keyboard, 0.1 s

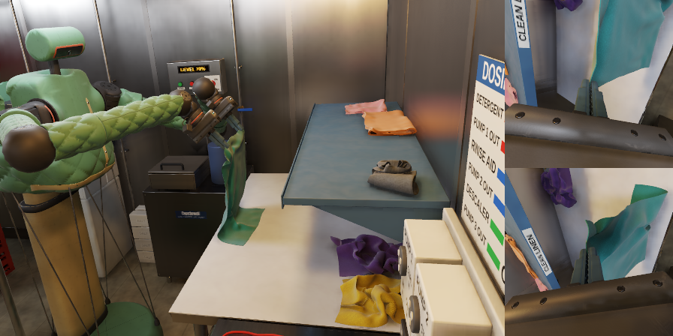R -125 404 1343, 65 76 -5, -75 65 6, 2. L -81 403 1561, 61 76 -23, -71 65 26, 2. Base. Camera 1646, -3 34 94, 100 8 0

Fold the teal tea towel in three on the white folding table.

R> a6 r10 j1 x2 L> a6 r10 w2
